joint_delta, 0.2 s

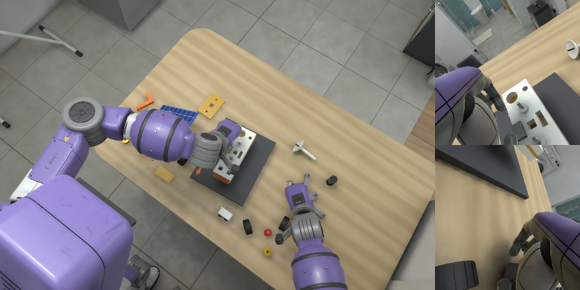R joints 91 57 -89 93 56 -32 -6, 582 -246 7, 28 -24 -93, 64 77 0, 21, tips 17 21 107, 17 72 108, 6 44 70, -10 40 63. L joints 106 23 -89 97 44 -83 82, 573 16 118, 0 0 -100, -99 -10 0, 21, tips 17 -22 106, 17 -72 108, 7 -43 75, -10 -40 67. Torso joints 430. Base. Camera 271 -150 1058, 28 19 -94, 58 -82 0

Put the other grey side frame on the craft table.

R513512507527503477506500t500500500i500500500m500500504r500500502 L481509493503479525517501t500500500i500500500m500500499r500500500 B500500500
